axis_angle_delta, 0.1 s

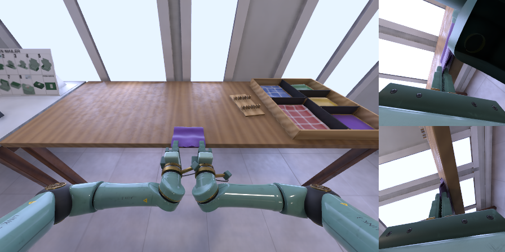R 572 -52 23, 99 1 -12, -12 5 -99, 3. L 573 57 24, 99 -1 -12, -12 -5 -99, 3. Base. Head 0 42. Camera 219 0 448, 74 0 -67, 0 -100 0

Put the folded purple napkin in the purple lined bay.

right position: 0.1 0.0 1.2; rotation: 0.00 1.00 0.00 2.5; gripper: 0.0
left position: 0.1 0.0 1.2; rotation: 0.00 1.00 0.00 2.5; gripper: 0.0
base: 0.0 0.0 0.0
head: 0.1 0.0
